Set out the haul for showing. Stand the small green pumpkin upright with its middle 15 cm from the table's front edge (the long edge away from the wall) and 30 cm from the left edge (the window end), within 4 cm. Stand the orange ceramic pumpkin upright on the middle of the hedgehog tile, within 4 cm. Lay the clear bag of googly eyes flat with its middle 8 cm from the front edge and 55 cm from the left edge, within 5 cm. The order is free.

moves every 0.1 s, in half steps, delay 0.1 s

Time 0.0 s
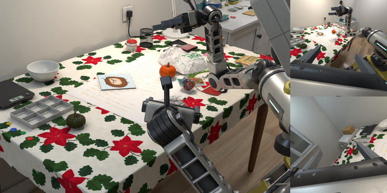C528 R515607599406515471479541589110e585668623 L522623479517527595598508480110e563656406

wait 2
R494502499498500499500
R486506497497498496500
R477512498496496494500e489500495
R467518495495496493500e482502491
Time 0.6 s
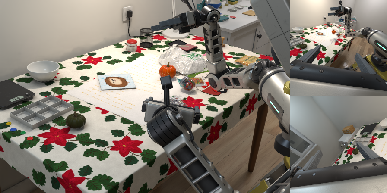C528 R512608599406516469479543588110e584668622 L522623479517527595598508480110e563656406

R458522491491496491500e478502490
R451528487490494488500e477500489
R442534483492492485500e473496487
R434540477493492483500e469494485
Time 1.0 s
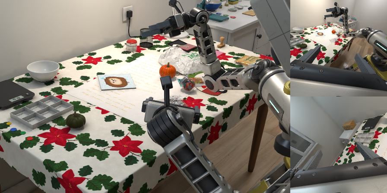C528 R501615596410523463479551583110e579668620 L522623479517527595598508480110e563656406

R430546470493494483500e468496482
R426554464495494482500e466498479
R424560459497492479500e464494478
R423566452500492478500e463488480
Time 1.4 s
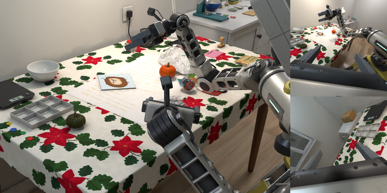C528 R484626588416534457482557580110e571667616 L522623479517527595598508480110e563656406

R425572448502494477500e462488477
R427578444504496478500e461486474
R431580444509496478500e461482474
R439582448513496477500e461478474
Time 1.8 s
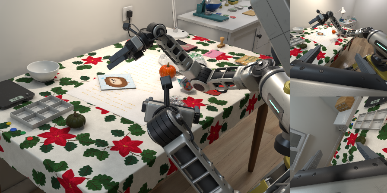C528 R468643576426550456489557582110e562663610 L522623479517527595598508480110e563656406

R445582453517498479500e464478474
R450580460520500481500e464474474
R455576469522502482500e468470475
R460572483526504484500e469466476
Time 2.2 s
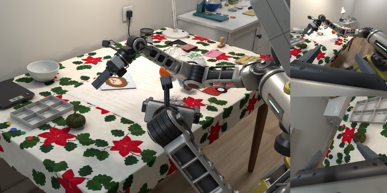C528 R457661568435567464497545589110e554657604 L522623479517527595598508480110e563656406

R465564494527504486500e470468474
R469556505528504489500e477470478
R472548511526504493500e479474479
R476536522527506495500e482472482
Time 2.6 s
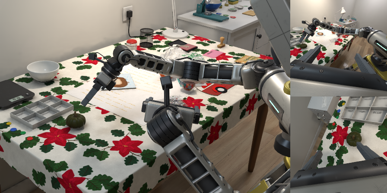C528 R450673568440578480503526596110e549651599 L522623479517527595598508480110e563656406

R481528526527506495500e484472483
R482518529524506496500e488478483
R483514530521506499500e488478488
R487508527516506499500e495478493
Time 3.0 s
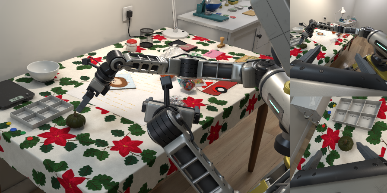C528 R446678574442581498507508599110e546645596 L522623479517527595598508480110e563656406

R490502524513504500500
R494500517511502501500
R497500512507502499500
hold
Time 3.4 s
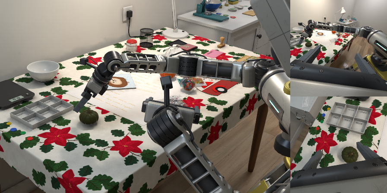C528 R444678578442582506510500600110e545643594 L522623479517527595598508480110e563656406

hold
hold
R514502511499502497486
R528506525499504493500
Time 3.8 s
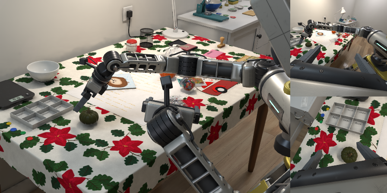C528 R445679579443582506511500599097e545643595 L522623479517527595598508480110e563656406

R541524535498506486500
R543544534497506479500
R522566524496506480500
R497576510
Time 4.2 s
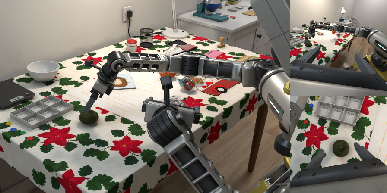C528 R453687586454589507515500599096e548646599 L522623479517527595598508480110e563656406

R488566501500500496500
R490546502
R491532500500500500500
R493524501
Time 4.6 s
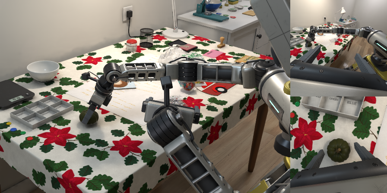C528 R450699586456590507515500599096e546649594 L522623479517527595598508480110e563656406

R496514500
hold
hold
R500498500500500500460
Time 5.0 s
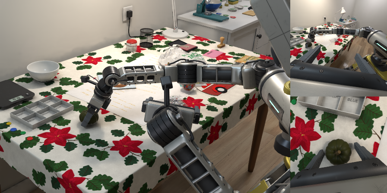C528 R450701586456590507515500599096e545650593 L522623479517527595598508480110e563656406

R500498500500500500460
R500500500500500500460
R500500500500500500490
R500498500500500500490
R500484500500500500490
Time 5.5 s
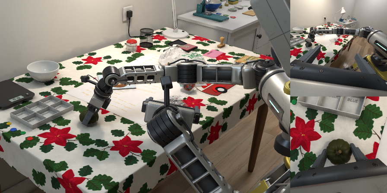C528 R450701586456590507515500599072e545650593 L522623479517527595598508480110e563656406

R500466500
R500442500
R500428500
R502436501
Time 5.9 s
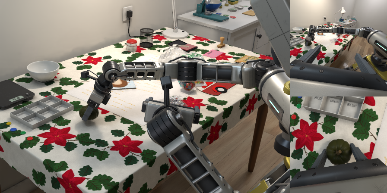C528 R450691586456589507515500599072e545645594 L522623479517527595598508480110e563656406

R500454500
R500476500
hold
R500498500
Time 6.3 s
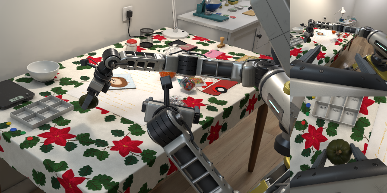C528 R450683586456590507515500599072e545642595 L522623479517527595598508480110e563656406

hold
R502500496
R516500486
R535500473500498500500
R557500456500492500500
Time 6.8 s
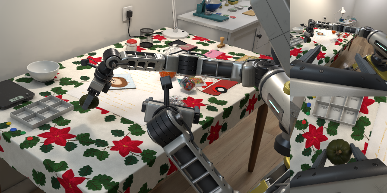C528 R452683584456589507515500599072e547643598 L522623479517527595598508480110e563656406

R574502443500488500500
R583500434500488500500
R586502433499486497500
R586504433499486497500
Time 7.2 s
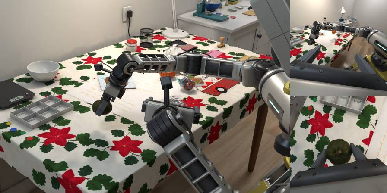C528 R469683571455589503507500600072e554646608 L522623479517527595598508480110e563656406

R584508432498486499500
R577530437501486498500
R565554449501488498500
R540566468
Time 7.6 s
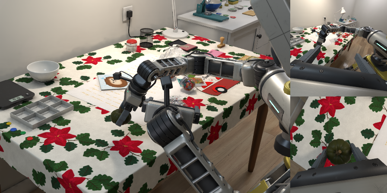C528 R486687558455589499497499600072e558650612 L522623479517527595598508480110e563656406

R518564486498498499500
R504550495
R501532498500500500524
R501514498
